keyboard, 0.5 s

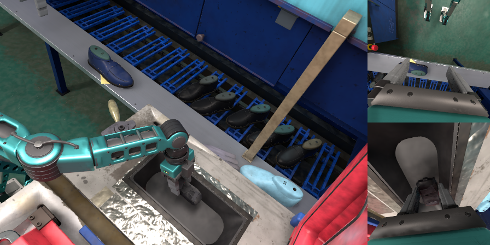R 124 734 340, 25 95 -19, 62 0 79, 47. L -399 507 808, 0 100 0, -78 0 62, 94. Camera 860, 14 78 61, 98 -18 0

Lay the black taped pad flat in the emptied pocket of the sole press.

R> d4 f49 s21 e1 x10
